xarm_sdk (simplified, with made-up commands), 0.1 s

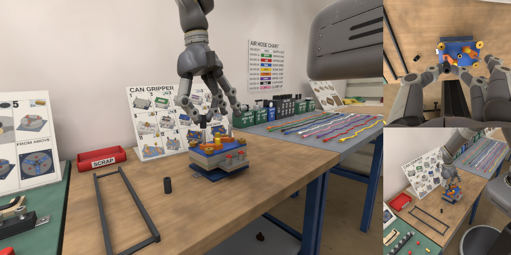R 394 243 170, 1 -5 -100, 27 -96 5, 11, tips 0 -19 175, 30 94 177, 0 15 177, -30 95 176. Base. Camera -57 367 241, 96 -19 -22, -21 -98 -6
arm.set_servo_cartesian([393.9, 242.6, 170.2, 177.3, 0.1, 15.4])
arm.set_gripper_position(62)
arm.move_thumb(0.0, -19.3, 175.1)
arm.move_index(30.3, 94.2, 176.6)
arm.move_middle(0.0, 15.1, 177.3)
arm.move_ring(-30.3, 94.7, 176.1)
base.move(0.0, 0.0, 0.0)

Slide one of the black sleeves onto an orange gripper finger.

arm.set_servo_cartesian([394.6, 242.2, 165.2, 177.3, 0.1, 15.4])
arm.set_gripper_position(0)
arm.move_thumb(0.0, -10.0, 171.5)
arm.move_index(30.3, 94.1, 176.7)
arm.move_middle(0.0, 0.4, 171.6)
arm.move_ring(-30.3, 94.5, 176.2)
